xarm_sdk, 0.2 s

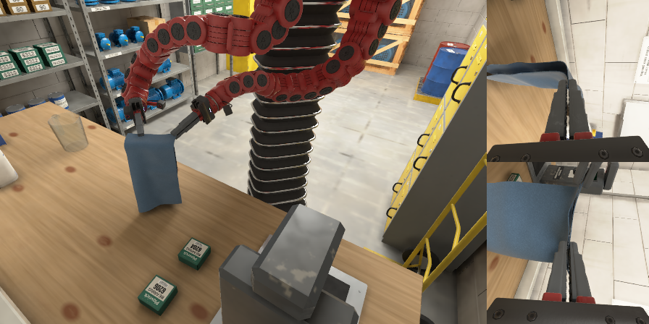R 267 -625 1167, 98 13 -17, 17 3 99, 3. L 293 -521 1174, 53 -78 -34, 19 -28 94, 3. Camera 976 -476 1583, -77 19 -62, 22 98 2
right.set_servo_cartesian([266.7, -625.2, 1166.6, 99.8, 0.2, 97.9])
right.set_gripper_position(31)
left.set_servo_cartesian([292.6, -521.1, 1173.7, 109.8, 0.2, 34.0])
left.set_gripper_position(27)

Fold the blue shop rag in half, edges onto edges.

right.set_servo_cartesian([266.7, -625.2, 1166.4, 99.8, 0.2, 97.9])
right.set_gripper_position(41)
left.set_servo_cartesian([291.9, -521.5, 1174.7, 109.8, 0.2, 33.7])
left.set_gripper_position(34)
